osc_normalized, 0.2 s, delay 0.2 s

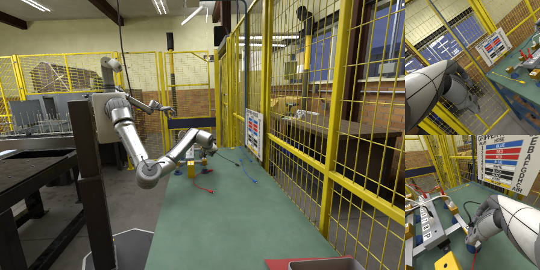R 530 -267 963, -15 61 -78, 97 24 0, 2, tips 18 37 122, 19 63 124, 7 49 68, -11 46 60. L 579 473 1112, 37 -31 -88, -67 56 -48, 13, tips 16 -30 122, 18 -71 123, 7 -47 81, -11 -44 72. Base. Camera -1 -1358 1369, 42 88 -22, 90 -44 -4

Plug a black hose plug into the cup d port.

[0.004, 0.003, -0.023, 0.000, 0.000, 0.000, 1.00, 0.000, 0.000, 0.000, 0.000, 0.000, 0.000, 0.000, 0.000, 0.000, 0.000, 0.000, 0.000, 0.000, 0.000, 0.000, 0.000, 0.000, 0.000, 0.76, 0.000, 0.000, 0.000, 0.000, 0.000, 0.000, 0.000, 0.000, 0.000, 0.000, 0.000, 0.000, 0.000, 0.000, 0.000]
